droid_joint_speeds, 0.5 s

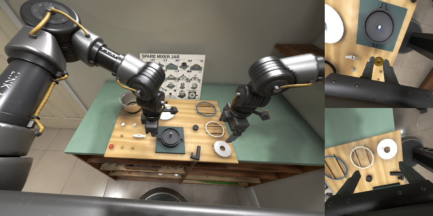R joints 114 38 -122 129 -66 4 86, 420 -266 145, 0 0 -100, -100 -1 0, 102. L joints 108 5 -112 120 -64 6 113, 400 58 131, 0 1 -100, -100 -1 0, 25. Torso joints 804. Base. Camera 128 4 616, 65 3 -76, 5 -100 0

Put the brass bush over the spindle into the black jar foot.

[0.00, -0.01, 0.00, 0.00, 0.00, 0.00, 0.01, 0.07, -0.03, -0.32, 0.05, -0.44, -0.02, 0.14, -0.07, 1.00, 0.000, 0.000, 0.000, 0.000]
